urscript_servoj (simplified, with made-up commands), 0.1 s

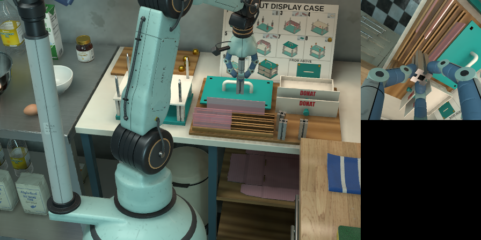R joints 30 10 103 5 59 -35, 393 -217 222, 2 -1 -100, 100 7 2, 18, tips 0 -13 145, 18 10 146, -16 8 146. Torso joints 280. Base. Camera -945 -283 1088, 77 15 -61, 17 -99 -3
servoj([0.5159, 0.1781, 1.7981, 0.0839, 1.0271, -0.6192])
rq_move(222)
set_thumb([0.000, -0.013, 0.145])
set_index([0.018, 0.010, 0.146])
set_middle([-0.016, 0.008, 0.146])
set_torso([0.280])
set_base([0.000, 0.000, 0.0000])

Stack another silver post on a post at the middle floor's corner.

servoj([0.4347, 0.1328, 1.8363, 0.0828, 1.0274, -0.5302])
rq_move(249)
set_thumb([0.000, -0.005, 0.141])
set_index([-0.009, 0.002, 0.131])
set_middle([0.012, 0.001, 0.129])
